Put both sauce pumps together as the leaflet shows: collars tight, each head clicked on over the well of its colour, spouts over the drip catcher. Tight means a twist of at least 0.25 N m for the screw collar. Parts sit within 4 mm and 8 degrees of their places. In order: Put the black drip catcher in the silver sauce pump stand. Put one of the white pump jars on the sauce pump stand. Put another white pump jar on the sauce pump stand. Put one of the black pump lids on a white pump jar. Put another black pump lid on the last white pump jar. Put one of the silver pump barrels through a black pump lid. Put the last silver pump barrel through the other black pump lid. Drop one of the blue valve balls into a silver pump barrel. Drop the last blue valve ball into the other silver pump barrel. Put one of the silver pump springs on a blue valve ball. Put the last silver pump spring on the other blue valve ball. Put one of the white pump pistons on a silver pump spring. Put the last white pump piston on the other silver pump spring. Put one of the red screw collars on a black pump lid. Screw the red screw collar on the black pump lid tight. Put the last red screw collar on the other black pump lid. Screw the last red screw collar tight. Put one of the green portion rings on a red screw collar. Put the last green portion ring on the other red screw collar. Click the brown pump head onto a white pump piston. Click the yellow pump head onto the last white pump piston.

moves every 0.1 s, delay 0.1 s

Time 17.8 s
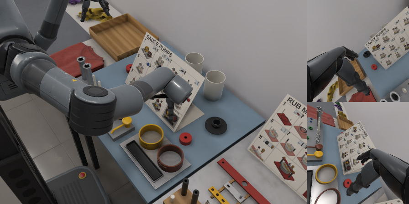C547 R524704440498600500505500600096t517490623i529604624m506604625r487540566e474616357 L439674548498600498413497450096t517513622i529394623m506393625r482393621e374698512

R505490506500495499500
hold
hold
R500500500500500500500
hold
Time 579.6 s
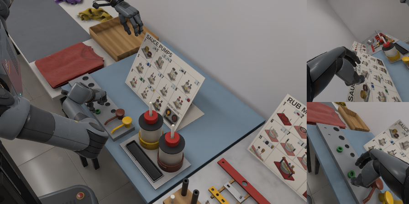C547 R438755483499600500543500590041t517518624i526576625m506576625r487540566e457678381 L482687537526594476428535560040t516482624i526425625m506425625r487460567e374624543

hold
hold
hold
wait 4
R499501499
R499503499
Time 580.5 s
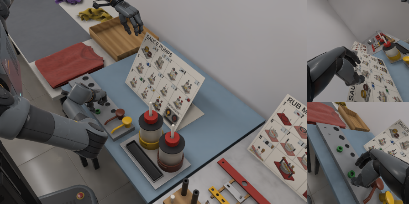C547 R438755483499600500543500590041t517518624i526576625m506576625r487540566e457677381 L482687537526594477428535560040t516482624i526425625m506425625r487460567e373625543

R499505499
R499505499i500499500m500499500
R499506499
R499506500t500501500i500500501
R499506500i500499500
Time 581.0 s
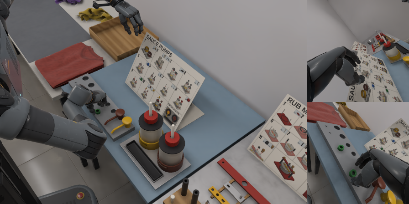C547 R438758483499600500543500590040t517518624i526575625m506575625r487540566e455679381 L482687537526594477428535560040t516482624i526425625m506425625r487460567e373625543

R499506500
R500507499m500499500
R500506499
R500505499
R500504500
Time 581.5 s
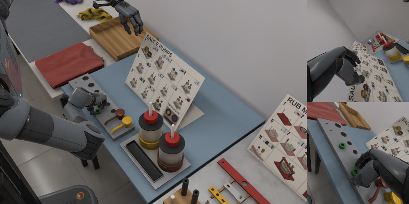C547 R438761483499600500543500590039t517519624i526574625m506574624r487540566e454680381 L482687537526594477428535560040t516482624i526425625m506425625r487460567e373625543

hold
hold
R499500499
hold
Rt500503500i500497500m500497500
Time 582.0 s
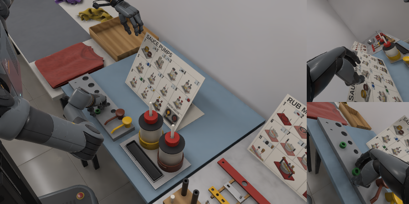C547 R438762482499600500543500590039t517519624i526574625m506574624r487540566e453680381 L482687537526594477428535560040t516482624i526425625m506425625r487460567e373625543

Rt500505500i500495500m500495500
Rm500495500
Rt500504500i500495500m500495500
Rt500504500i500495500m500495500
Rt500504500i500495500m500495500
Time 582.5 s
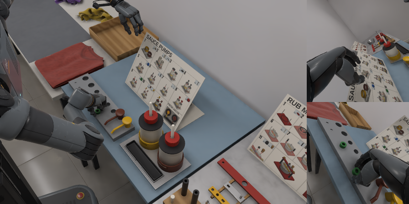C547 R438762482499600500543500590027t517524624i525568625m506568625r487540566e453680381 L482687537526594477428535560040t516482624i526425625m506425625r487460567e373625543

Rt500504500i500495500m500495500
Rt500504500i500495500m500495500
Rt499500500i500499500m500495500
Rt500499500m500497500
Rt500506499i500497499m500499499
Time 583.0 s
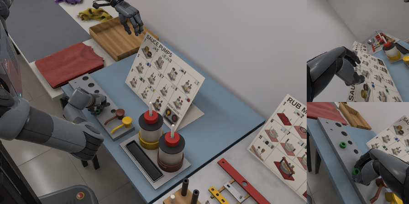C547 R438762482499600500543500590020t517526624i525564625m506561625r487540566e453680381 L482687537526594477428535560040t516482624i526425625m506425625r487460567e373625543

Rt501511498i500495499m500498499r500500498
Rt501509498i500496499m500499499r500500497
R500499500t501508498i500495499m500497499
R500496500t501508498r500500497
R501493500m500497498r500500497
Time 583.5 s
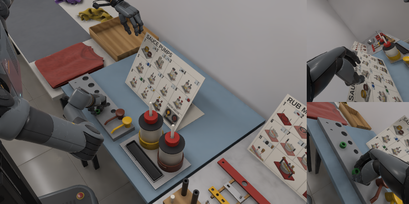C547 R438762482499600500543500590018t517528624i525563625m506561625r487540563e453680381 L482687537526594477428535560040t516482624i526425625m506425625r487460567e373625543

R501489500e508495499
R500486500r500500497
R500484499 L500499500
R501483499t501509498i500494498r500501497
R502484499
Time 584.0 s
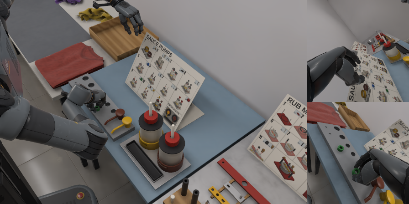C547 R438755482499600501543500590018t517528624i525563625m506561624r487540559e457678380 L482687537526594477428535560040t516482624i526425625m506425625r487460567e373625543

R502484498r500501498
R506479493500501500500m500497499r500501499e512490492
R511474488500503500500r500501499
R515471485500504500500t501510497m500496499r500501499
R518471484501504500500t502511497i499493498
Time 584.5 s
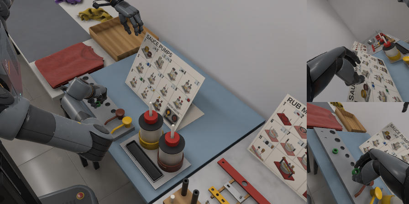C547 R443742478499600501546500589017t517528624i525563625m506561624r487542557e463673374 L482687537526594476428535560040t516482624i526425625m506425625r487460567e373625543

R519472483500504500500e514484480
R520473482500504500500
R520474481500504500500
R521475480500504500500
R523474478500505499500e510480476
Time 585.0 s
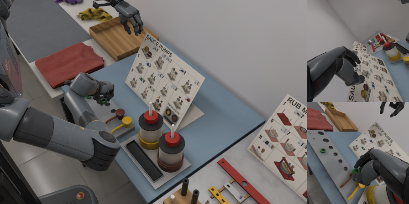C547 R453728468499600502552499585017t517528623i525563625m506561624r486543556e469665362 L482687537526594477428535560040t516482624i526425625m506425625r487460567e373625543

R525474474500506499500
R525476473500506500500
R526478473499506501500
R528480473499506500500
R529482473500506500500e501477472
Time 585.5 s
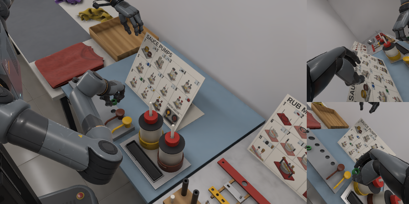C547 R467715454500600502562498579017t517528623i525563625m506561624r486543556e472654346 L482687537526594477428535560040t516482624i526425625m506425625r487460567e373625543

R529483474500506500500
R530482474499506500500
R530482473499506500500
R529483472500506500500
R529483472500506500500
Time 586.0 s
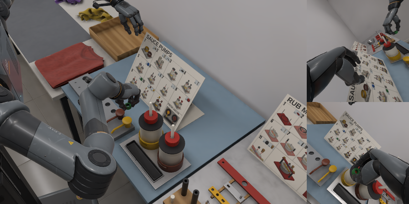C547 R483706440500600502570499571017t517528623i525563625m506561624r486543556e470642332 L482687537526594477428535560040t516482624i526425625m506425625r487460567e373625543

R529483473500506500500e492475479
R531484475500506500500
R533486477499506499500
R533490480499505500500
R532492484500504500500
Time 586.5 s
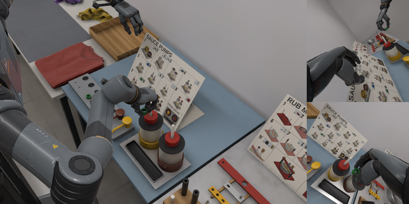C547 R500698427500600502577499564017t517528623i525563625m506561624r486543556e466631323 L482687537526594477428535560040t516482624i526425625m506425625r487460567e373625543

R531496486500504500500
R531498487500504499500
R532498488500503499500
R531499489500503500500
R527501491500503500500
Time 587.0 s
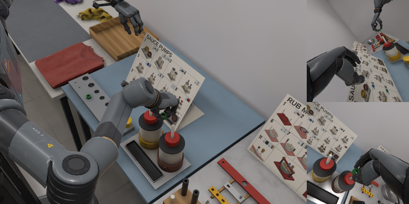C547 R517696420500600502581499559017t517528623i525563625m506561624r486543556e466629322 L482687537526594477428535560040t516482624i526425625m506425625r487460567e373625543

R522504493
R513505495500501500500
R505506498
R500508499
R499508500
